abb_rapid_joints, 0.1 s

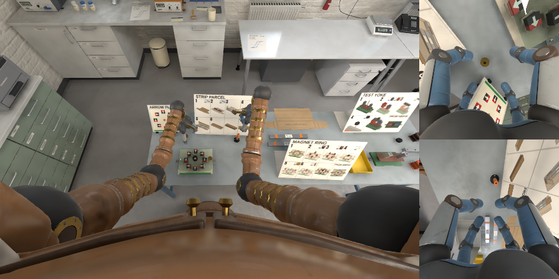R joints -41 18 51 96 -14 -107 32, 627 -237 236, 0 0 -100, 71 -71 0, 46, tips 0 -32 179, 32 0 179, 0 33 179, -32 0 179. L joints -4 18 -4 67 1 -85 19, 666 175 84, 0 0 -100, -98 -20 0, 114, tips 0 72 179, 60 0 179, 0 -61 179, -60 0 179. Torso joints 742. Base. Head 0 63. Camera 101 0 1105, 45 0 -89, 0 -100 0
T_ROB_R: MoveAbsJ [-41.5,17.7,51.4,95.9,-14.1,-106.5,32.3], vmax, fine, tool0;
T_ROB_R: g_MoveTo 45.6;
T_ROB_R: Set_thumb [0.0,-32.5,178.5];
T_ROB_R: Set_index [32.3,-0.2,179.0];
T_ROB_R: Set_middle [0.2,32.7,178.6];
T_ROB_R: Set_ring [-32.5,0.0,179.3];
T_ROB_L: MoveAbsJ [-3.5,18.0,-4.4,67.0,1.1,-84.8,19.1], vmax, fine, tool0;
T_ROB_L: g_MoveTo 114.2;
T_ROB_L: Set_thumb [0.0,72.4,179.1];
T_ROB_L: Set_index [60.4,-0.2,179.0];
T_ROB_L: Set_middle [-0.4,-61.4,179.1];
T_ROB_L: Set_ring [-59.8,-0.2,178.8];
Set_torso [741.5];
Set_base [0.0,0.0,0.0];
Set_head [-0.1,63.0];

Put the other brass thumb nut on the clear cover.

T_ROB_R: Set_index [32.2,-0.2,179.0];
T_ROB_R: Set_middle [0.2,32.4,177.9];
T_ROB_R: Set_ring [-32.4,0.0,179.3];
T_ROB_L: MoveAbsJ [-3.7,19.4,-4.4,63.7,1.2,-82.8,19.2], vmax, fine, tool0;
T_ROB_L: g_MoveTo 93.3;
T_ROB_L: Set_thumb [0.0,60.9,179.1];
T_ROB_L: Set_index [48.4,-0.2,179.0];
T_ROB_L: Set_middle [-0.4,-49.4,179.1];
T_ROB_L: Set_ring [-47.8,-0.2,178.8];
Set_base [0.0,-0.1,0.0];
